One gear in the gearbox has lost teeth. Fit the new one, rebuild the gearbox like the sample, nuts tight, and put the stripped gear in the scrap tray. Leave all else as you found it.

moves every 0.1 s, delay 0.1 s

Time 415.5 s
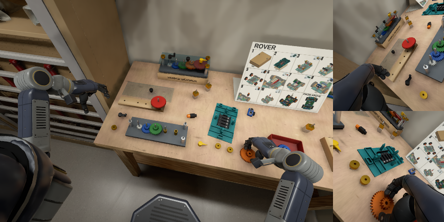C555 R588665310500600500495500600040t515519625i524574625m506575625r490540566l479539560e552631221 L425630352500600500439500421090t515506624i524401625m507401625r490460566l479461559e409619268 E512555

hold
hold
Rt500509500i500492500m500491500
Rt500503499i500499500m500499499
Rt501510498i499496500m500496499r500500499l500501498
Rt500505500i500495500m500495500r499500500l500501500
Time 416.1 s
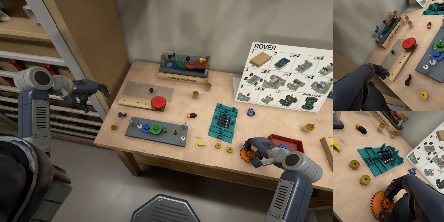C555 R588665310500600500495500600031t515524624i524570625m506571625r490540566l479539560e553631221 L425630352500600500439500421090t515506624i524401625m507401625r490460566l479461559e409619268 E512555

Rt500502500i500496500m500496500r500500501
Rt499501501i500495500m500496500r500500501l500500501
Rt500501500i500499500m500499500
Rt500507498i500497499m500497499r500500497l500500498
Rt501511496i499496498m500495498
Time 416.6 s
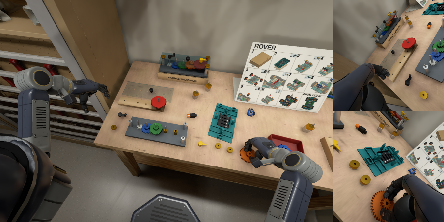C555 R588665310500600500495500600022t515529624i524565625m506566625r490540566l479540559e553631221 L425630352500600500439500421090t515506624i524401625m507401625r490460566l479461559e409619268 E512555

Rt501512496i499494498r500500497l501500497
Rm500494498r500500497
Ri499493498r500500497l501500498
Rt501511497r500500497l500500498
Rr500500497l500500498
Rt501512497m500494498l500500498
